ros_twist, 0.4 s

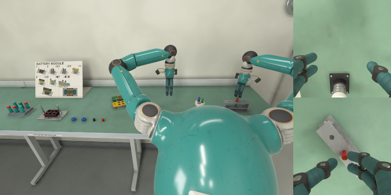R 528 -275 124, 0 0 -100, -85 52 0, 16, tips 0 -17 145, 12 16 146, -12 16 146. L 469 159 177, 0 0 -100, 100 1 0, 85, tips 0 52 146, 12 -50 146, -12 -50 146. Camera -411 143 645, 84 16 -51, 15 -99 -5

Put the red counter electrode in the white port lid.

right_twist: {linear: {x: -0.001, y: 0.001, z: -0.040}, angular: {x: 0.00, y: 0.00, z: 0.00}}
right_gripper: {position: 0.016}
right_thumb: {thumb_x: 0.000, thumb_y: 0.000, thumb_z: 0.000}
right_index: {index_x: 0.000, index_y: 0.000, index_z: 0.000}
right_middle: {middle_x: 0.000, middle_y: 0.000, middle_z: 0.000}
left_twist: {linear: {x: 0.000, y: 0.000, z: 0.000}, angular: {x: 0.00, y: 0.00, z: 0.00}}
left_gripper: {position: 0.085}
left_thumb: {thumb_x: 0.000, thumb_y: 0.000, thumb_z: 0.000}
left_index: {index_x: 0.000, index_y: 0.000, index_z: 0.000}
left_middle: {middle_x: 0.000, middle_y: 0.000, middle_z: 0.000}
